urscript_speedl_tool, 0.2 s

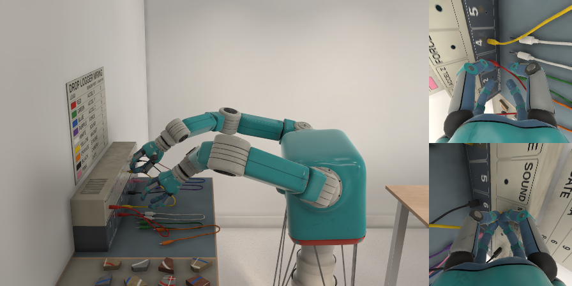R -284 517 1355, -75 66 -7, -53 -53 66, 0, tips 0 -10 121, 7 0 118, 0 3 117, -14 0 123. L -207 565 1203, -75 66 0, 47 53 70, 35, tips 0 24 123, 24 0 123, 0 -25 123, -24 0 123. Base. Camera 650, 0 29 96, 100 -2 0

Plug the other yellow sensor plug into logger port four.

speedl(in_tool([0.000, 0.000, 0.000, 0.00, 0.00, 0.00]), a=5) # right
rq_move(255) # right
set_thumb([0.000, 0.026, -0.030]) # right
set_index([-0.035, 0.000, -0.045]) # right
set_middle([0.000, -0.036, -0.045]) # right
set_ring([0.035, 0.000, -0.050]) # right
speedl(in_tool([0.000, 0.000, 0.000, 0.00, 0.00, 0.00]), a=5) # left
rq_move(184) # left
set_thumb([0.000, 0.000, 0.000]) # left
set_index([0.000, 0.000, 0.000]) # left
set_middle([0.000, 0.000, 0.000]) # left
set_ring([0.000, 0.000, 0.000]) # left
set_base([0.000, 0.000, 0.00])
